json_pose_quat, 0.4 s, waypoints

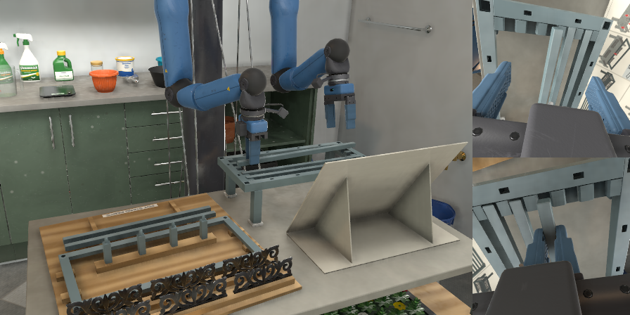R 411 -129 1007, 1 3 -100, -98 17 0, 13. L 445 174 1073, 25 -5 -97, 95 -17 26, 94. Base. Camera 1412 -826 1492, -78 50 -37, 53 85 2
{"right": {"position": [0.411, -0.129, 1.007], "rotation": [0.012, -0.643, 0.766, 0.010], "gripper": 0.013}, "left": {"position": [0.445, 0.174, 1.073], "rotation": [0.101, 0.760, 0.636, 0.083], "gripper": 0.094}, "base": [0.000, 0.000, 0.000]}

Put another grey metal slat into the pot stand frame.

{"right": {"position": [0.413, -0.127, 1.000], "rotation": [0.019, -0.643, 0.765, 0.016], "gripper": 0.000}}
